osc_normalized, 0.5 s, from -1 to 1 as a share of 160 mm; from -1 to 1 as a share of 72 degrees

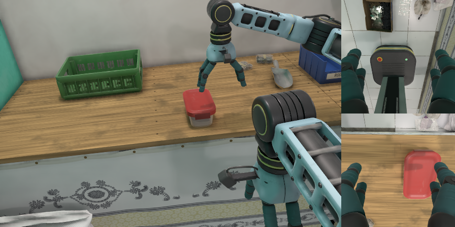R 390 -539 154, -1 -1 -100, 100 2 -1, 112, tips 19 -65 131, 19 65 131, -19 65 131, -19 -65 131. L 409 -45 120, 0 0 -100, 0 -100 0, 112, tips 19 66 131, 19 -66 131, -19 -66 131, -19 66 131. Camera 571 305 581, -1 -85 -52, -99 7 -9

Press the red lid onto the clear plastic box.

done
